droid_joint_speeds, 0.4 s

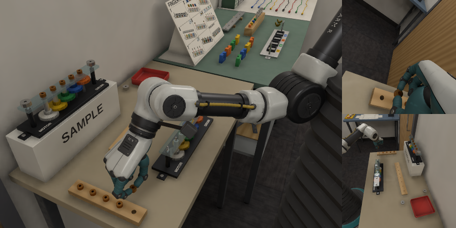R joints 26 -6 79 13 -73 -32, 568 -126 88, 1 0 -100, 84 54 1, 4, tips 18 32 106, 19 58 108, 7 45 63, -10 42 56, -22 41 51. Torso joints 446. Base. Camera 605 302 608, -23 -77 -59, -96 28 0

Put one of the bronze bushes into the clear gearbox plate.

[-0.36, 0.22, 0.64, 0.04, -0.20, 0.31, 1.00, 0.000, 0.000, 0.000, 0.000, 0.000, 0.000, 0.000, 0.000, 0.000, 0.000, 0.000, 0.000, 0.000, 0.000, 0.000, 0.000, 0.000, 0.000, 0.000]
